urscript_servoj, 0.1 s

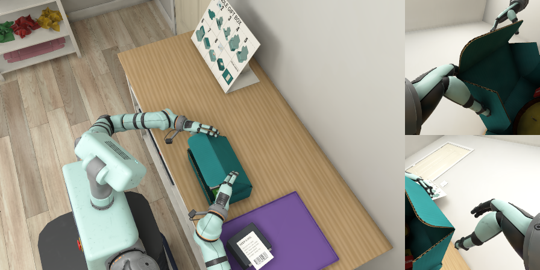R joints 59 70 -40 144 27 -55 87, 469 -71 1076, 61 47 -64, 50 40 77, 69, tips 13 -2 104, 18 80 106, 4 80 105. L joints 18 49 -5 125 86 -22 -23, 507 167 1003, 65 -57 -50, -29 42 -86, 75, tips 12 5 105, 17 -84 105, 3 -83 105. Torso joints 193. Base. Camera 161 -500 2202, 23 49 -84, 91 -41 1
servoj([1.0278, 1.2134, -0.7020, 2.5111, 0.4739, -0.9655, 1.5179]) # right
rq_move(37) # right
set_thumb([0.013, -0.002, 0.104]) # right
set_index([0.018, 0.080, 0.106]) # right
set_middle([0.004, 0.080, 0.105]) # right
servoj([0.3177, 0.8591, -0.0927, 2.1876, 1.5013, -0.3841, -0.3930]) # left
rq_move(16) # left
set_thumb([0.012, 0.005, 0.105]) # left
set_index([0.017, -0.084, 0.105]) # left
set_middle([0.003, -0.083, 0.105]) # left
set_torso([0.193])
set_base([0.000, 0.000, 0.0000])

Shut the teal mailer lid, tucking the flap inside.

servoj([0.9147, 0.8996, -0.3536, 2.5197, 0.9420, -1.3514, 1.1957]) # right
rq_move(47) # right
set_thumb([0.013, -0.001, 0.104]) # right
set_index([0.018, 0.081, 0.106]) # right
set_middle([0.004, 0.080, 0.104]) # right
servoj([0.3177, 0.8569, -0.0931, 2.1868, 1.5022, -0.3814, -0.3980]) # left
rq_move(21) # left
set_thumb([0.014, 0.003, 0.105]) # left
set_index([0.017, -0.084, 0.106]) # left
set_base([0.000, 0.000, -0.0004])
